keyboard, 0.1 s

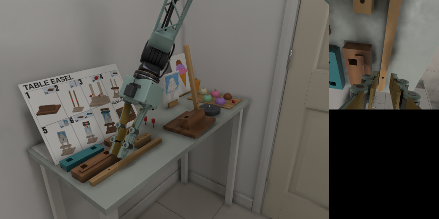R -154 416 662, -36 82 -45, 79 0 -62, 26. Camera 486, -1 39 92, 100 2 0

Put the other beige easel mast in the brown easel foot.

> a1 f4
